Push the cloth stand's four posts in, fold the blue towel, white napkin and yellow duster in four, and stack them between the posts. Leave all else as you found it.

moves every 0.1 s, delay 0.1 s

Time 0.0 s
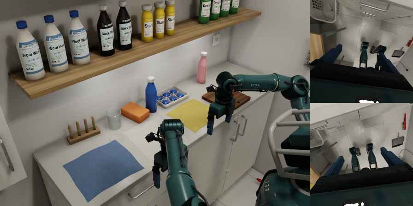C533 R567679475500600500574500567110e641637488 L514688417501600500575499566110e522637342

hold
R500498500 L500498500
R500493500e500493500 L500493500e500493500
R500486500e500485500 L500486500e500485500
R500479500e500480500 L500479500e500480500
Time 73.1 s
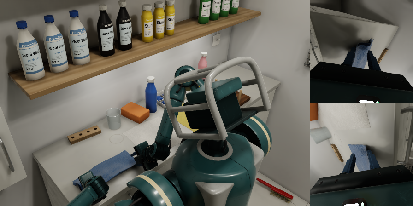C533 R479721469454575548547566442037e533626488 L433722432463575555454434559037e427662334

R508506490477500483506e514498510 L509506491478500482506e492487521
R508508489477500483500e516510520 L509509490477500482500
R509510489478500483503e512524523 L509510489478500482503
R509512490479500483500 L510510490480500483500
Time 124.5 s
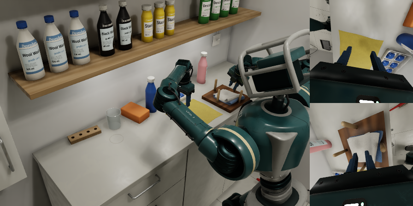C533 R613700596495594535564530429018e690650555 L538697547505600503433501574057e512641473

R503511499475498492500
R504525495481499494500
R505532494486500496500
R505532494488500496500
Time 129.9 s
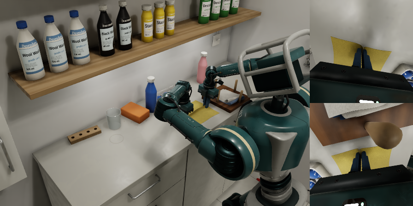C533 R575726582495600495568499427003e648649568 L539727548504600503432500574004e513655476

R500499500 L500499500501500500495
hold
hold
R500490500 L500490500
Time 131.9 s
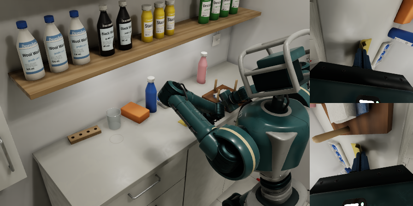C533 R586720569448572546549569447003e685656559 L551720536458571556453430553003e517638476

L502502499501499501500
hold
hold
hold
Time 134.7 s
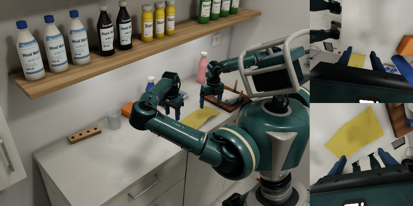C533 R572703552501600498586500550100e646639566 L523697518509599507432500574054e491639443

R487492495501477500500
R493496498501487500500
R498498499
hold
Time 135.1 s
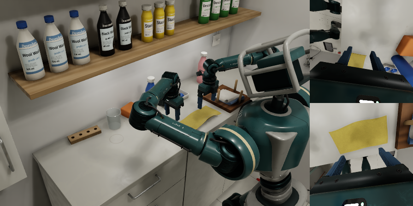C533 R569701551501600500573500568100e642638566 L523697518508599507432500574054e491639443

R500500500
R500501500
R501506499
R503514497500499500500
R505526495500498500500
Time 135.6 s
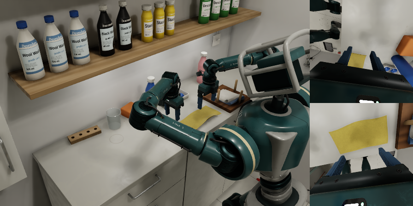C533 R569702550501600500573500568100e643640566 L523697518508599507432500574054e491639443

R506535494500498501500
R506540494500498500500e500513503
R505539495500498500500
R503531497
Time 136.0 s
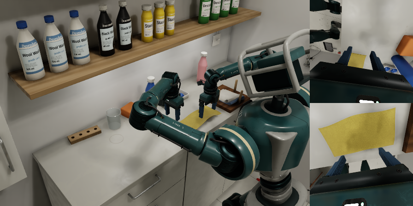C533 R571716548501600500571500570100e643644567 L523697518508599507432500574054e491639443

R501523500
R500516501
R500511500
hold
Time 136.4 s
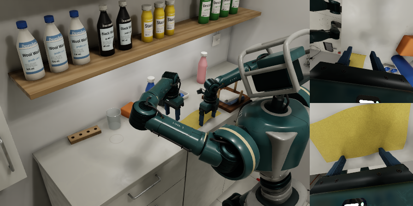C533 R572727548501600500571500571100e641649568 L523697518508599507432500574054e491639443

R501505500
hold
hold
R501505500499500499490
R501505500499500499490
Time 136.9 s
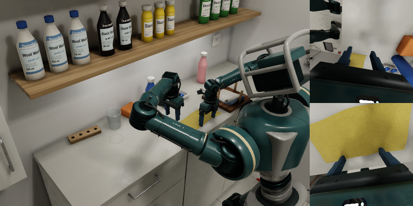C533 R572727548500600500571500571100e642649568 L523697518508599507432500574054e491639443

R501505499500500499490
hold
hold
hold
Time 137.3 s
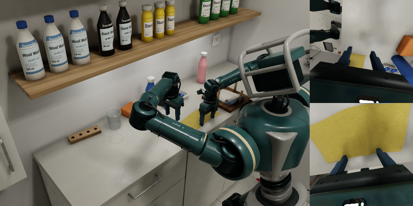C533 R572727547500600500571500571087e641649568 L523697518508599507432500574054e491639443

R502505500499500499490
R501505500499500499490
R501505501499500499490
R501505500499500499490
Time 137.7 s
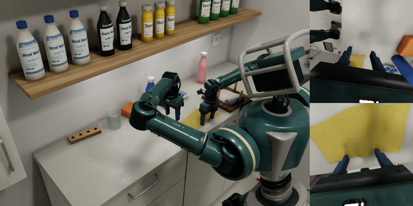C533 R572727547500600500571500571078e642649568 L523697518508599507432500574054e491639443

R501505500500500499490
hold
R501505501500500499490
R501505500499500499490
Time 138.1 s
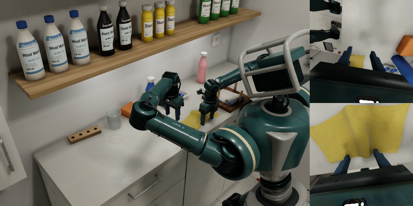C533 R572727547500600500571500571068e641649568 L523697518508599507432500574054e491639443

R502505500499500499490
R502505500500500499490
R501505500500500499490
R501505500499500499490
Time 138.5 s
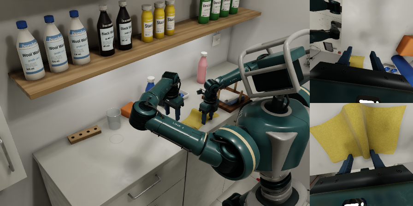C533 R572727548500600500571500571049e641649568 L523697518508599507432500574054e491639443

R502504500499500499490
R502500500500500499490
R502495500500500499490
R501489500500500499490
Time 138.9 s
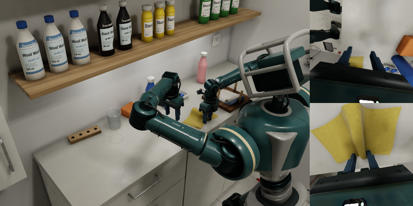C533 R572726547500600500570500571030e642649568 L523697518508599507432500574054e491639443

R499484501500500500509
R495478505
R490473510500500500527
R485472515
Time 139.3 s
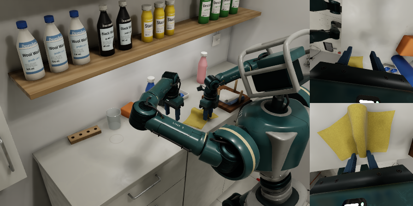C533 R571720548500600500570500571035e642647567 L523697518508599507432500574054e491639443

R482472518500500500516e488486496
R485479514
R490485510
R495493505
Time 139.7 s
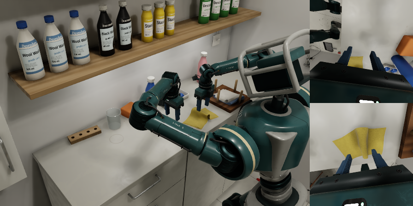C533 R564708555500600500570500571060e639642566 L523697518508599507432500574054e491639443

R498498502
hold
hold
R501508498502500502506
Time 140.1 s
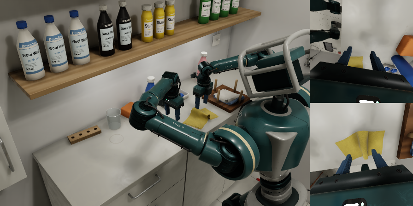C533 R563707556500600500570500571060e638641566 L523697518508599507432500574054e491639443

R502516497504500504512
R502523498504499505500
R501527498504499504500
R501526499
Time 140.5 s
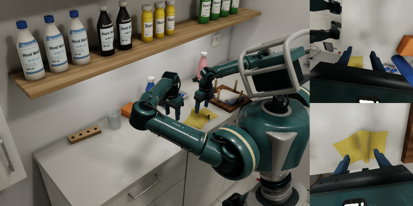C533 R564716555494600505570500572072e640645567 L523697518508599507432500574054e491639443

R499523501501500501500
R498519502
R499515501
R500507500
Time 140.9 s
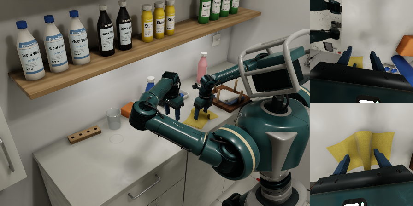C533 R563724556493600506570500572072e639648567 L523697518508599507432500574054e491639443

hold
R500500500
R500500500500500500460
R500500500500500500460
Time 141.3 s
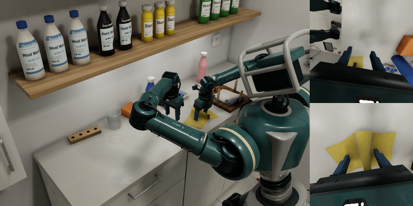C533 R564725556493600506570500572072e639649567 L523697518508599507432500574054e491639443

R500500500500500500460
R500500500500500500460
R500500500500500500460
R500500500500500500460
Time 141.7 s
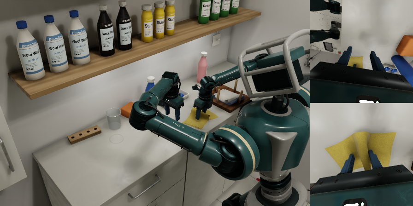C533 R564725556493600506570500572039e639649567 L523697518508599507432500574054e491639443

R500500500500500500465
hold
hold
hold
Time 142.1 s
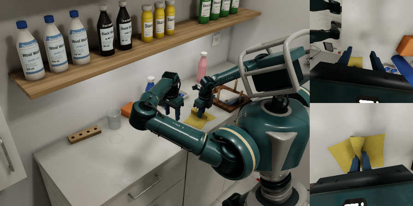C533 R564725556493600506570500572005e639649567 L523697518508599507432500574054e491639443

hold
hold
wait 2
R500492500501500501500
R500483500502500502500
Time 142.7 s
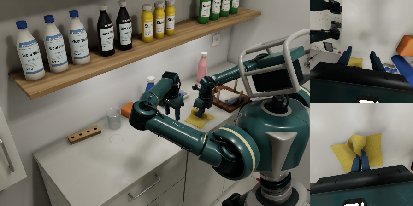C533 R564724556493600507570500572004e639648567 L523697518508599507432500574054e491639443

R500471500504500504500
R500462500505500505500e511480497
R501455502506501506500e514477496
R503450506506505505500e515477495
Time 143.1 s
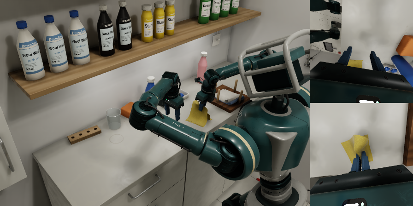C533 R564711556487598513570500572004e642643567 L523697518508599507432500574054e491639443

R508449517504517503500e514478494
R513451527501530501500e512480494
R516454533500535500500e510482494
R518455535500536500500e506482493
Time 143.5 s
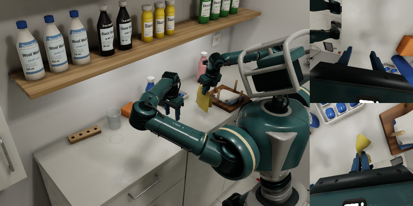C533 R568689564488597521589500546004e649634564 L523697518508599507432500574054e491639443

R521461535500536500500
R526470536500536500500
R532483538501536500500
R538492540501536499500
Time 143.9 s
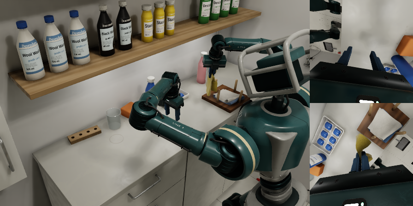C533 R578673580501597524600501494004e652628562 L523697518508599507432500574054e491639443

R540497541500536500500e515502499
R540501541500535500500e513502499
R538504538501534499500
R533508533501530499500
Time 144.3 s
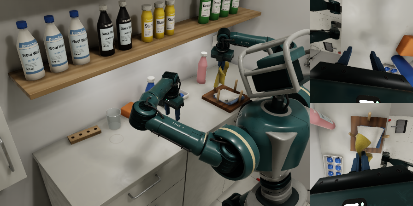C533 R597673600515597519579500438004e659629562 L523697518508599507432500574054e491639443

R523518524500518500500
R514528516500506500500
R507527509500501499500
R503520505
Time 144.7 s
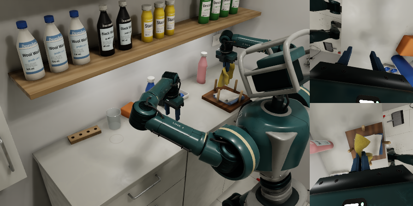C533 R604681607519597516567500426004e661633563 L523697518508599507432500574054e491639443

R500511502
R500504501
hold
hold
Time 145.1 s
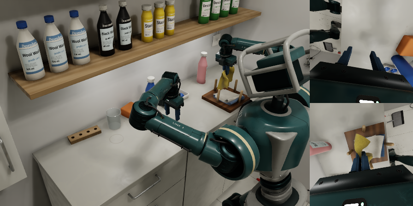C533 R605685608519597516567499426004e661635564 L523697518508599507432500574054e491639443

hold
hold
hold
R500499500
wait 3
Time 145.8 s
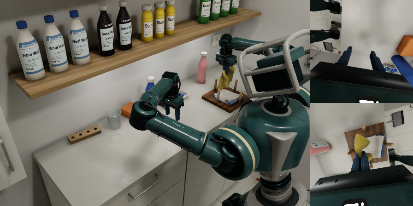C533 R605685608519597516567499426004e661635564 L523697518508599507432500574054e491639443

hold
R504499493501500501500
R509498486503500503500
R516496477505500505500
R520496471506500506500
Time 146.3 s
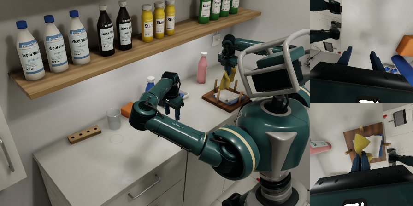C533 R608684603515597521568505427004e670637562 L523697518509599507432500574054e491639443

R521498470507500506500e542510486
R519502473506500506500
R513510482504500504500
R506518492502500502500
